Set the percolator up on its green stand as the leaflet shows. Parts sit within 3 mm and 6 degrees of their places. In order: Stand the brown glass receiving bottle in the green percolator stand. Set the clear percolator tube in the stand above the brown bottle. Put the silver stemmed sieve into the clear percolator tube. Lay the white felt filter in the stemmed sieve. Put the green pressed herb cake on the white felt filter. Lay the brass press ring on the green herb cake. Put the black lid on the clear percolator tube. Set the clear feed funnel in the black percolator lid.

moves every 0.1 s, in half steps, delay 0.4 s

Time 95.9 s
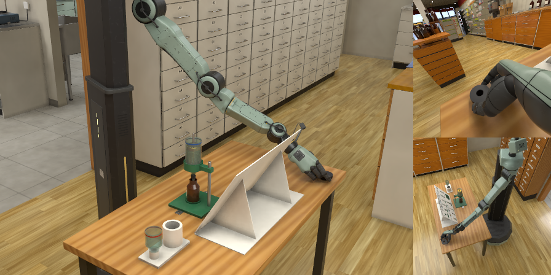C523 R627715674571570512516500401033t519520649i519591650m508552579r487549571e508635721

R490450504500504500500
R480450504500506500500
R466450503500508498500
R458448505500510498500
R448446505500514500500
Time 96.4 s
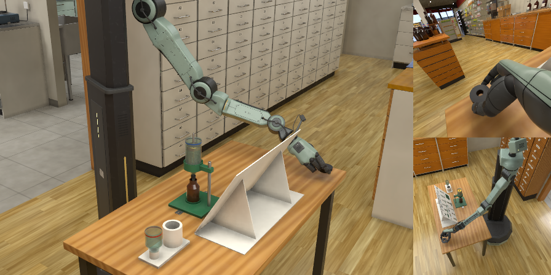C523 R625707675571570511515500401033t519520649i519591650m508553576r487551568e500642725

R436446505498516500500
R426450503498516500500
R416450497500518500500
R410448493500520500500
R408450488500520500500
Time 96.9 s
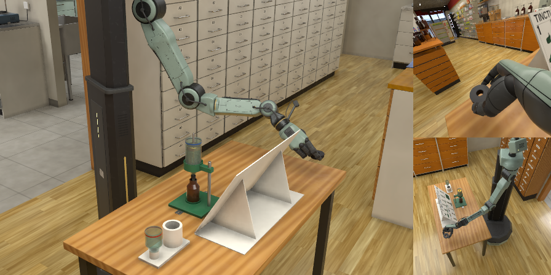C523 R613691676572570503504500400033t519520649i519591650m508554576r487552568e488650730

R408454484500520500500
R408456478500520500500
R408454474500520500500
R408456470500520500500
R411458469498518500500
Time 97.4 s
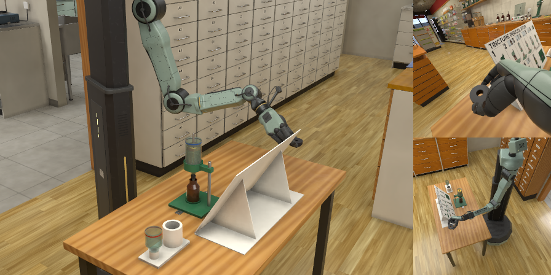C523 R589677674571570491487500401033t519520649i519591650m508554576r487552568e471658735

R411458465498518500500
R411458461500518500500
R413458457500518500500
R413460455500518502500
R413462453500518502500
